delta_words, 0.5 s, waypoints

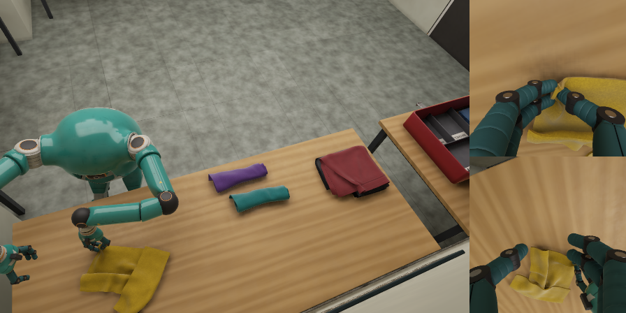R -633 1147 255, 14 99 2, -12 0 99, 50, tips 0 -34 146, 12 33 147, -12 33 147. L -470 1297 373, -3 99 -16, 100 3 -1, 0, tips 0 19 144, 12 4 143, -12 3 145. Base. Camera 2130, 7 83 55, 100 -8 0

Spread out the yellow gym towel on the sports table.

R right 0 close 1t500500500i500500500m500500500 L left 6 up 4 away 46 tipaway 0t500476489i500515491m500519488 B500500500
